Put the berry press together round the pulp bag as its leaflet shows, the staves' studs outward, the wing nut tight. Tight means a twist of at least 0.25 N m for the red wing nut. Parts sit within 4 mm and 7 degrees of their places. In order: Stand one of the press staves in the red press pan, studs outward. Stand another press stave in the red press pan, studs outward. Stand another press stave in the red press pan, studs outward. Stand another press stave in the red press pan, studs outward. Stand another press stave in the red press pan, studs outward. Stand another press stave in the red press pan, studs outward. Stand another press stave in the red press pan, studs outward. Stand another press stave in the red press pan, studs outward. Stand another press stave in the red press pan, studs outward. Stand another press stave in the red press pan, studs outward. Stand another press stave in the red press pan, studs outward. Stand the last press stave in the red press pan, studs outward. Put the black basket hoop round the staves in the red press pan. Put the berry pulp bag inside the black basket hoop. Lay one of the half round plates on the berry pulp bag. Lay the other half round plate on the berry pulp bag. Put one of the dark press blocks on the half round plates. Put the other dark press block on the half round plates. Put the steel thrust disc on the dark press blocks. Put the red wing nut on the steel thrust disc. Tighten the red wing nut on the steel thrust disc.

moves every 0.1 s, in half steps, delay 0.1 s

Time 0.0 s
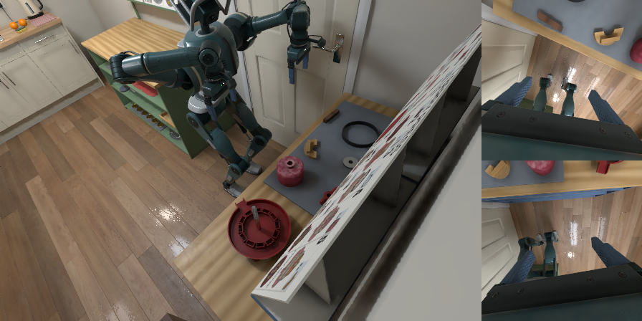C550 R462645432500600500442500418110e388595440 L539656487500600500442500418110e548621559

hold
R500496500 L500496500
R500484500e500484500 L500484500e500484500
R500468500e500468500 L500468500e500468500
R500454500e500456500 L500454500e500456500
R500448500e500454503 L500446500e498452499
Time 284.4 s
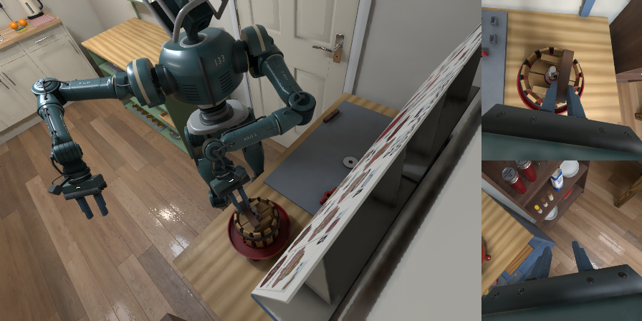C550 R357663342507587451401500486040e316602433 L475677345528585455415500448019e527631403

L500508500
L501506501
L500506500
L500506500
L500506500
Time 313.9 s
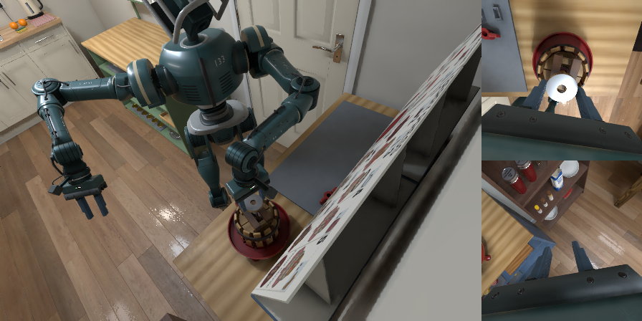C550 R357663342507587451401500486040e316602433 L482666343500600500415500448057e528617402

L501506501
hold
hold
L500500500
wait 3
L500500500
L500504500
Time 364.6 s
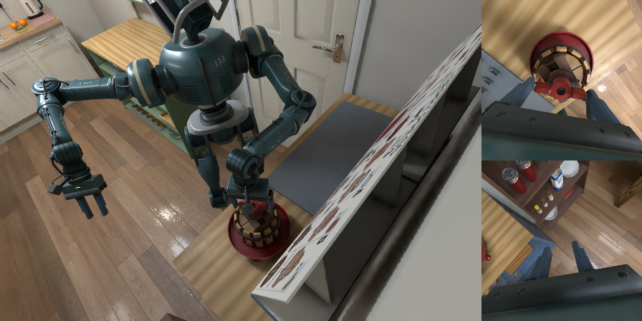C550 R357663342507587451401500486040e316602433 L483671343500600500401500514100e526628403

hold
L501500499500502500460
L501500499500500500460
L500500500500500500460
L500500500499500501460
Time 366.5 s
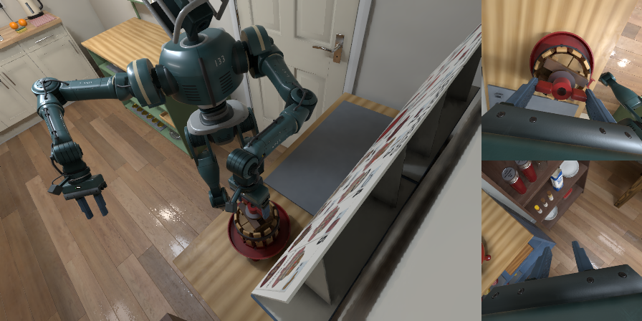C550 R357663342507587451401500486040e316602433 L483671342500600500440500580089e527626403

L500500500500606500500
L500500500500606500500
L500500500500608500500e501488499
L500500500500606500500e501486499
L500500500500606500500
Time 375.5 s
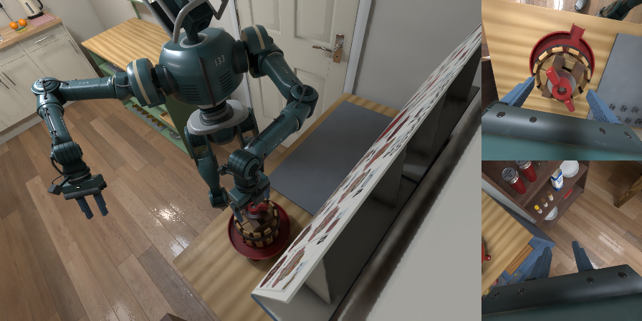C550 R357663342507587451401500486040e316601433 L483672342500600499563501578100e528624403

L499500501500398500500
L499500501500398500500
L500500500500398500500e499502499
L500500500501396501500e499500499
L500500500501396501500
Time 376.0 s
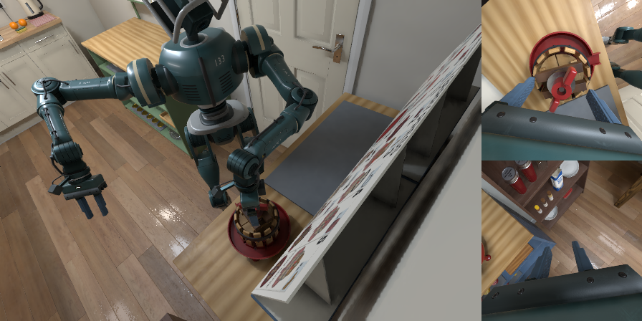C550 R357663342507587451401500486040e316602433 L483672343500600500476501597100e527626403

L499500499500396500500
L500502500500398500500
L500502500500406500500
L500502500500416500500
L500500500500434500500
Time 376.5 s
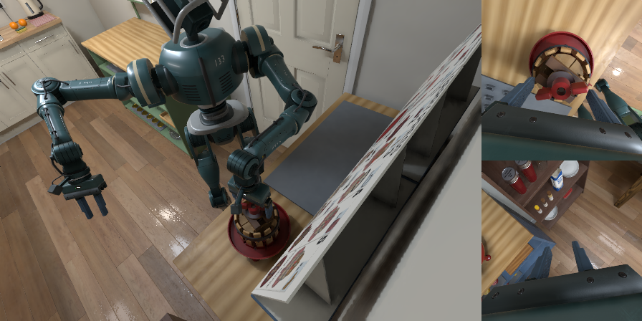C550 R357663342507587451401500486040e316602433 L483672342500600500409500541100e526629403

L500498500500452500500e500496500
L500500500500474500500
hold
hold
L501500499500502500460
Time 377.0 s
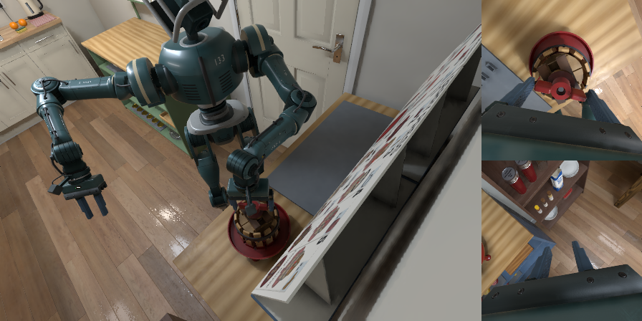C550 R357663342507587451401500486040e316601433 L483672342500600500401500512100e526628403

L500498500500500500460
L500498500500500500460
L499500501500500500460
L499500501500500500490
L499500501500500500490
L499500501500500500490
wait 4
L499500501500510500500
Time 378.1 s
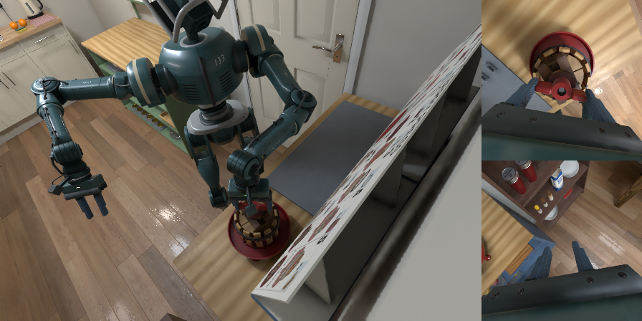C550 R357663342507587451401500486040e316601433 L483672342500600500401500513089e526628403

L500500500500522500500
L501500501500532500500
L501500501500540500500
L500500503500542500500
L500500503500542500500
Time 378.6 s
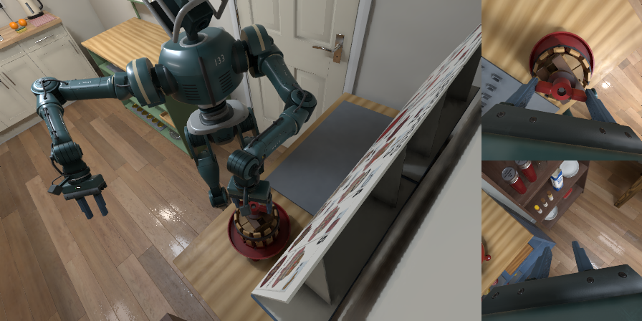C550 R357663342507587451401500486040e316601433 L483672342500600500407500537089e527628403

L500500503500540500500
L500500503500536500500
L500498503500530500500
L501498501500526500500
L500498500500522500500
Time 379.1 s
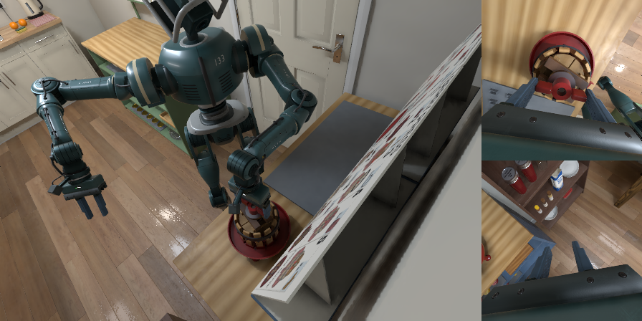C550 R357663342507587451401500486040e316601433 L483672342500600500423500564089e527628403

L500498500500518500500
L500498500500516500500
L500498500500514500500
L500498500500514500500
L500498500500516500500
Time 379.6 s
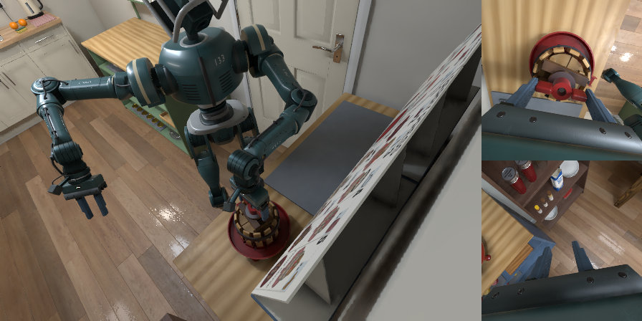C550 R357663342507587451401500486040e316601433 L483672342500600500434500575089e527627403

L500498500500516500500
L500498500500516500500
L500498500500514500500
L500498500500514500500
L500498500500516500500
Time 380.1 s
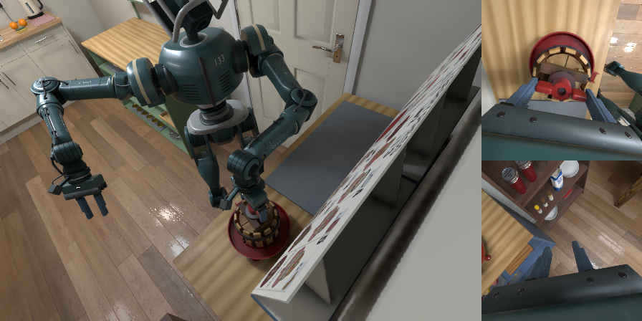C550 R357663342507587451401500486040e316601433 L483672342500600500445500584089e527627403

L501498501500516500500
L501498501500516500500
L501498501500516500500
L501498501500516500500
L501498501500514500500
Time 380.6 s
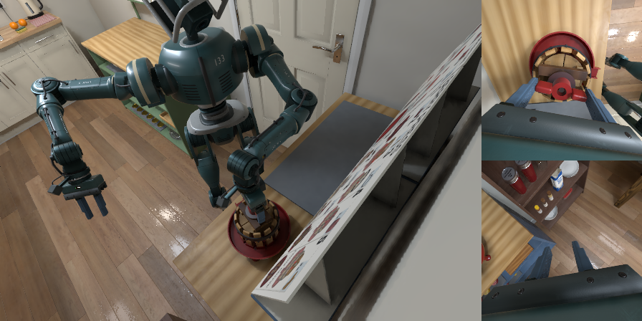C550 R357663342507587451401500486040e316601433 L483672342500600500458500591089e527627403

L500498500500514500500
L500498500500514500500
L500498500500516500500e501490499
L500500500500516500500
L500500500500512500500
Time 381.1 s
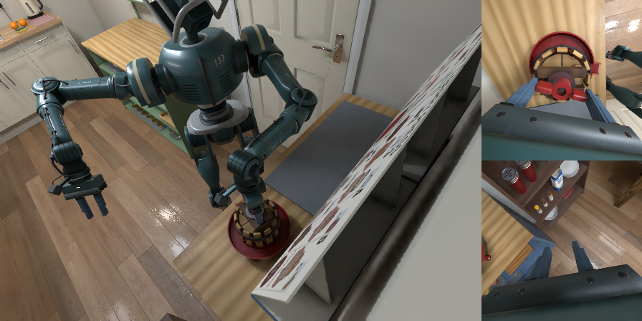C550 R357663342507587451401500486040e316601433 L483672342500600500470500595089e527626403

L500500500500500500500
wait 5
L500500500500500500500
L500500500500502500500
hold
L500500500500504500500
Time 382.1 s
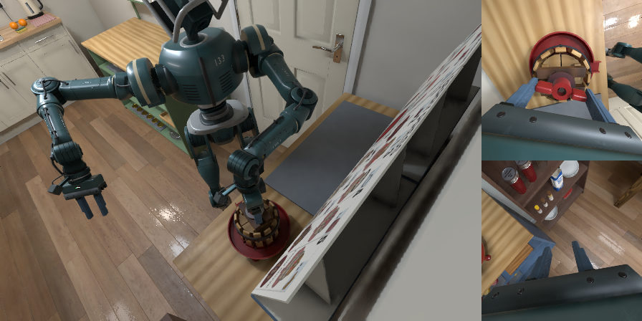C550 R357663342507587451401500486040e316601433 L483672342500600500472500596089e527626403

hold
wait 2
L500500500500502500500
L500500500500504500500
hold
hold
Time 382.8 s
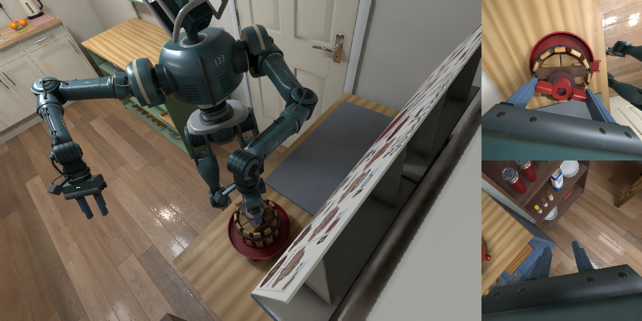C550 R357663342507587451401500486040e316601433 L483672342500600500474500597089e527626403

L500500500500506500500
L500500500500508500500
L500500500500508500500
L500500500500508500500
L500500500500510500500
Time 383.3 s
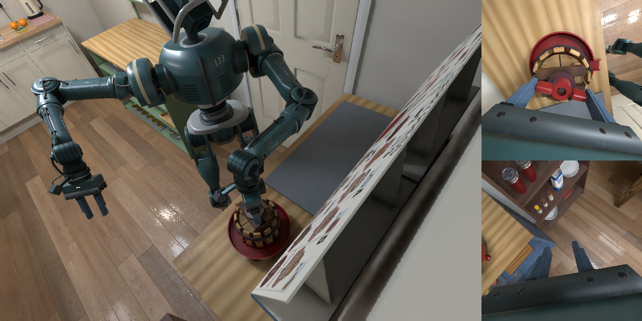C550 R357663342507587451401500486040e316601433 L483672342500600500478500598089e527626403

L500500500500510500500
L500500500500510500500
L500500500500510500500
hold
hold
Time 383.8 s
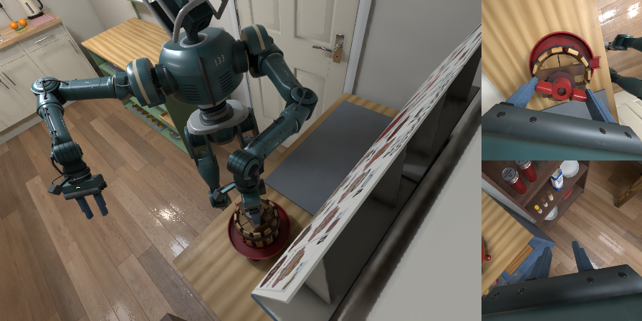C550 R357663342507587451401500486040e316601433 L483672343500600500484500599089e527626403

L500500500500504500514
hold
hold
L500500500500500500500
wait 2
L500494500
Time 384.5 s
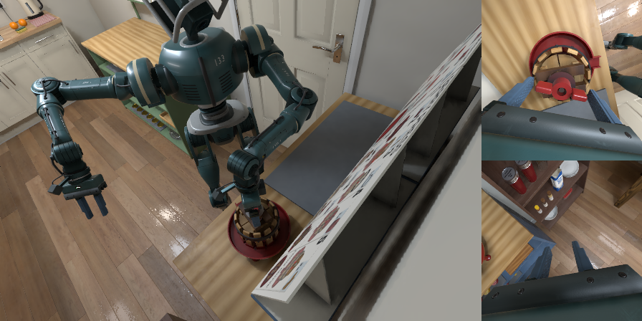C550 R357663342507587451401500486040e316601433 L483672342500600500485500599103e527626403

L500488500
L499480501
L499478501
L500476500
L501474501
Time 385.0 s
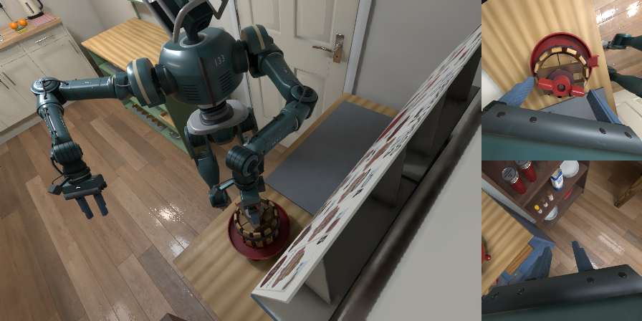C550 R357663342507587451401500486040e316601433 L483667343500600500485500599103e527624402

L501468501
L504464504
L513472515499494501500
L523482530499490504500
L535494544500486506500
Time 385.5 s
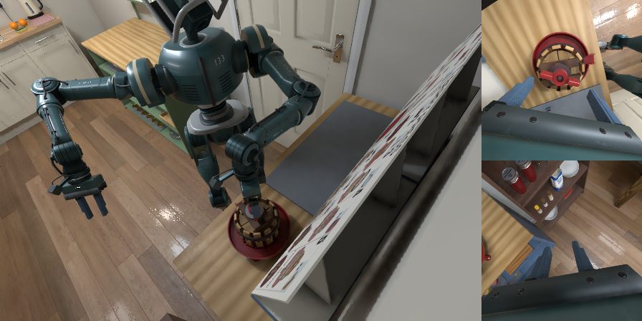C550 R357663342507587451401500486040e316601433 L485660346499600499482501598103e532621404

L540500551500484506500
L541504553500484506500e568512539
L540502551499484507500
L541504553499482507500
L543504554499482507500
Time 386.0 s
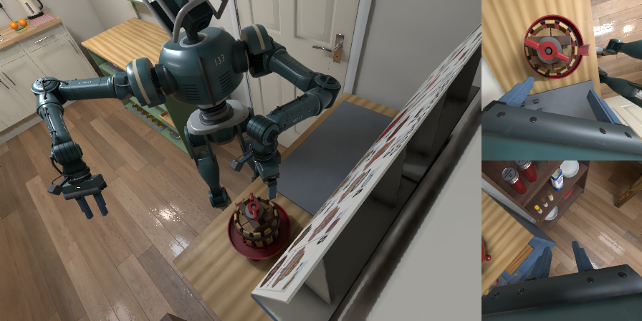C550 R357663342507587451401500486040e316601433 L496660360493600497467501594103e549625414

L544506553500484506500
L542506548499484504500
L542508548499482504500
L542510548497482506500
L541514547500484506500
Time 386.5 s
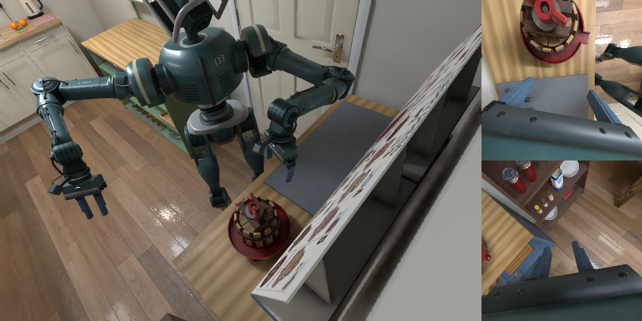C550 R357663342507587451401500486040e316601433 L507662373489599493452501588103e563629429

L538516544500484506500
L538516541499482504500
L538518544497482503500
L535518541497484503500
L532516539499486504500
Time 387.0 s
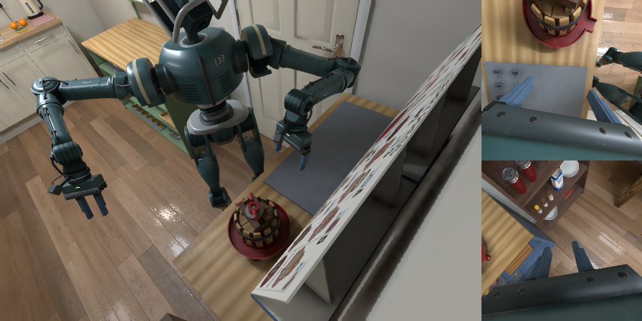C550 R357663342507587451401500486040e316601433 L517667384487598489439501580103e572631446

L529516533499488504500
L526514530497488503500
L523510525499490501500
L519508521499492501500
L513506512499494501500
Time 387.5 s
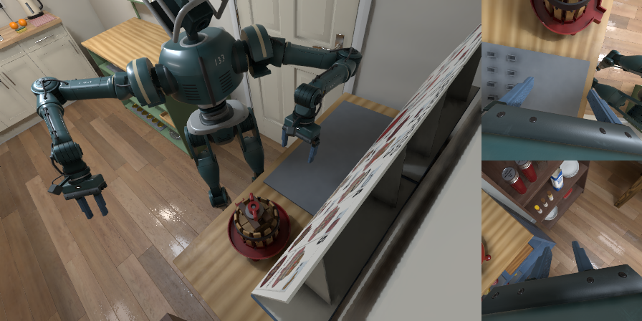C550 R357663342507587451401500486040e316601433 L524670392485598486432500573103e577630458

L509506508
L504504504500498500500
hold
hold
hold
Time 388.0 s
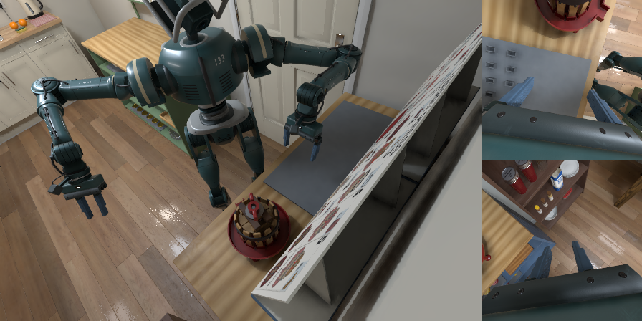C550 R357663342507587451401500486040e316601433 L525671393485598485430500572103e577630461

hold
hold
hold
hold
hold
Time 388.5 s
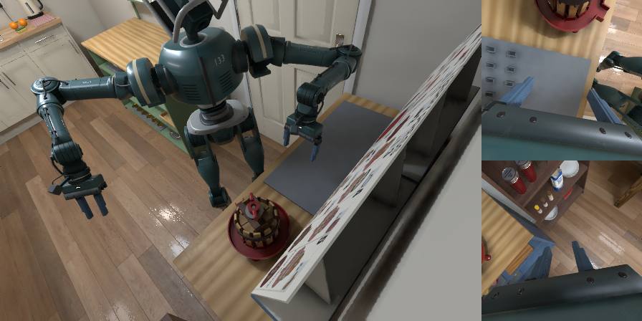C550 R357663342507587451401500486040e316601433 L525671393485598485430500572103e577630461

done
